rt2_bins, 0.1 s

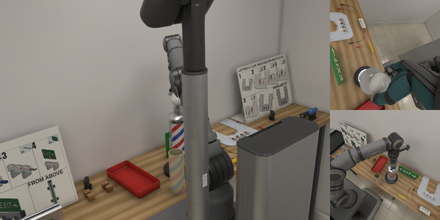R 453 -198 334, 45 20 -87, -80 -35 -49, 50, tips 14 8 105, 17 72 106, 3 70 106. Base. Camera -574 607 831, 75 -54 -39, -60 -80 -6

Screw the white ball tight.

0 129 128 128 128 128 172 41 128 126 128 128 130 128 128 130 128 128 128 128
